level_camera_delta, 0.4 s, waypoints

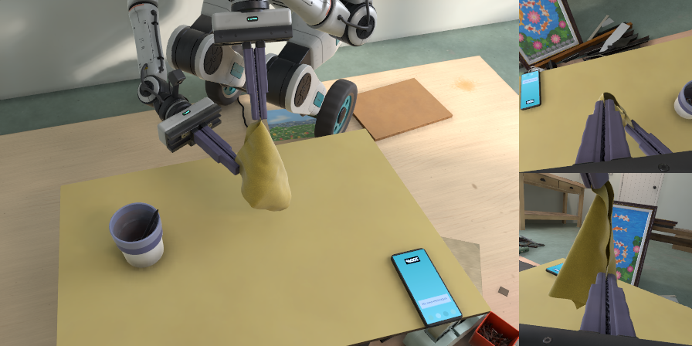R -47 669 620, 68 10 -72, -73 0 -69, 2. L -2 537 621, 8 77 -64, -99 0 -13, 2. Camera 825, 0 74 67, 100 0 0

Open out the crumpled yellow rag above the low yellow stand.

R499499500501500500498 L500500499500502500498
